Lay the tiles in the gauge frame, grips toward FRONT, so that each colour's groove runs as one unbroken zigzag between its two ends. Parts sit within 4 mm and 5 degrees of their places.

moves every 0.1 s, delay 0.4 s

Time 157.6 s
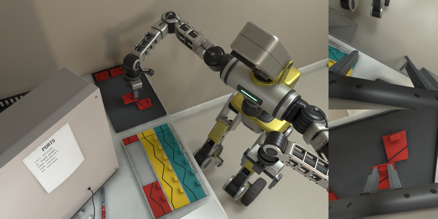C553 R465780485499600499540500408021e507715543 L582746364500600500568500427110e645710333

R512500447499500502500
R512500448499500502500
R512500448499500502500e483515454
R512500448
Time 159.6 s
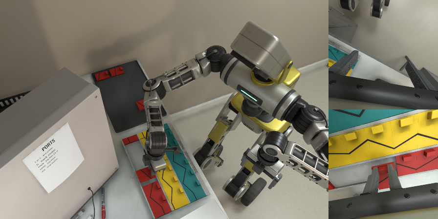C553 R487781385488599494540499408021e489739460 L582746364500600500568500427110e645710333

R500513499499501501500
R501514500
R502509499
R505504497
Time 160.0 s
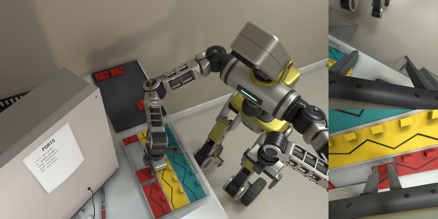C553 R487782385487599494540500408021e489739460 L582746364500600500568500427110e645710333

R508502496
R505501498502500497500
R503502499503500493500
R502503499503500491500
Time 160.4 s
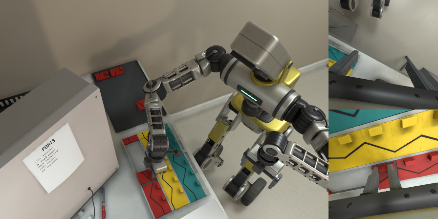C553 R488786385486599493539499408021e490742460 L582746364500600500568500427110e645710333

R502504499503500492500
R502503500502500495500
R501502500
hold
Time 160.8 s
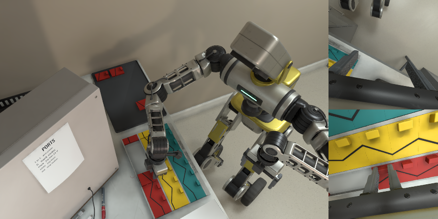C553 R489787384490599496539500408021e491742458 L582746364500600500568500427110e645710333

hold
R501502500500500499517
hold
hold
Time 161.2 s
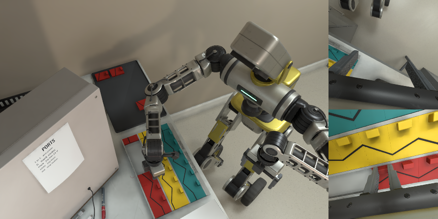C553 R489788384497600498539500408021e492742456 L582746364500600500568500427110e645710333

R500500500
hold
hold
R500493500
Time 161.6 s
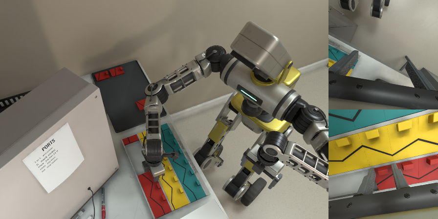C553 R489788384498600498539499408038e492742456 L582746364500600500568500427110e645710333

R499486502
R497480508
R494477516
R491482530501500500500
R488490543e486496539
R486496549
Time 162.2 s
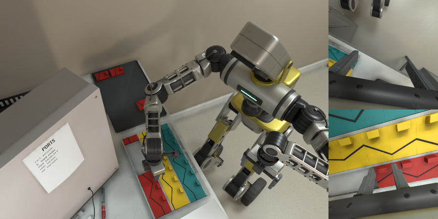C553 R489785384498600498539499408038e491741457 L582746364500600500568500427110e645710333

R485500550501500500500
R485501550
R485501550
R485500550502500499500
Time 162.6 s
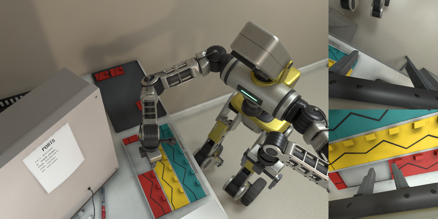C553 R485778397498600499539500408038e486738468 L582746364500600500568500427110e645710333

R485500549
R486500548
R486500548501500500500
R485500549
